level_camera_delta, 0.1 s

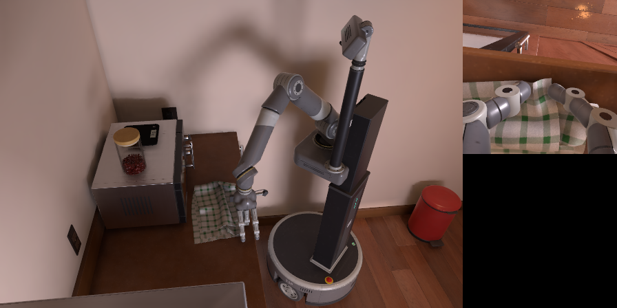R 42 1227 1032, 0 100 1, 16 1 -99, 21, tips 0 -24 175, 30 124 157, 0 20 178, -30 125 157. Camera 2166, -1 64 77, 100 1 0

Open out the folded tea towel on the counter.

R500502502500500500494t500504500i500500500m500496500r500501500
